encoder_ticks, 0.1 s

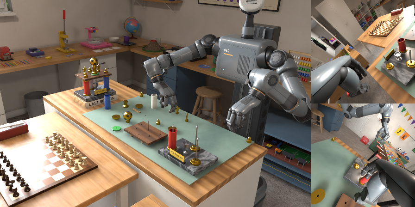R joints 48 46 -35 100 91 -78 -38, 572 -86 194, 1 3 -100, 5 100 3, 54, tips 17 12 124, 27 82 125, 6 82 125, -13 40 67. L joints 22 47 -1 116 50 -90 13, 580 312 251, 0 0 -100, -97 26 0, 20, tips 17 -29 123, 25 -65 125, 6 -65 124, -13 -40 67. Torso joints 634. Base. Camera 1520 833 799, -63 -67 -40, -73 68 2
2592,2574,1651,3183,3079,1160,1618,54,17,12,124,27,82,125,6,82,125,-13,40,67,2298,2583,2039,3367,2618,1026,2193,20,17,-29,123,25,-65,125,6,-65,124,-13,-40,67,634,0,0,2048

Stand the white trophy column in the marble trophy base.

2533,2651,1687,3234,3149,1136,1543,54,17,12,124,26,82,125,6,82,125,-13,40,66,2299,2583,2039,3367,2619,1025,2193,20,17,-28,124,25,-65,125,6,-64,124,-13,-40,67,634,0,0,2048
